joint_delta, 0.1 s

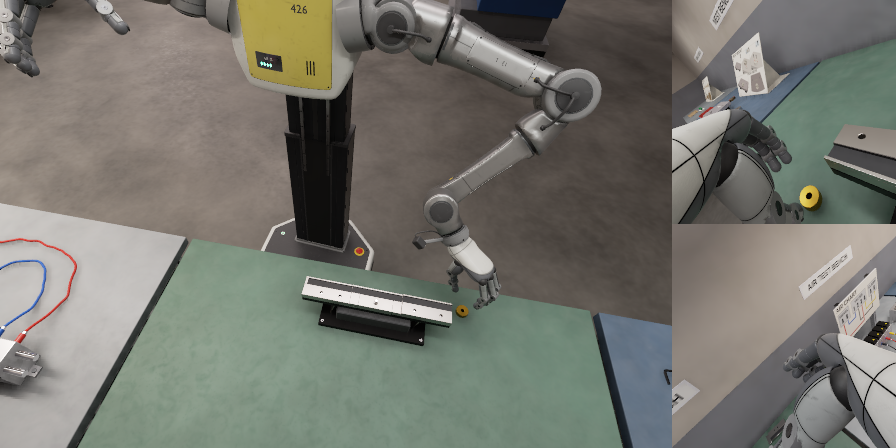R joints 104 69 -53 120 -109 91 -31, 560 -101 1511, 58 62 -53, 65 -74 -17, 104, tips 9 -10 133, 25 112 135, 7 113 135, -11 113 131. L joints 10 82 -67 122 0 -80 141, 422 536 928, 17 14 -98, -46 -86 -20, 46, tips 14 -20 134, 25 -82 135, 6 -81 135, -12 -83 132. Torso joints 889. Camera 911 333 1727, -60 -16 -79, -27 96 2

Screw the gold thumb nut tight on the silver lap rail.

R500499499499499500499500 L513495504475555539471499t500500500m500500500r500500500
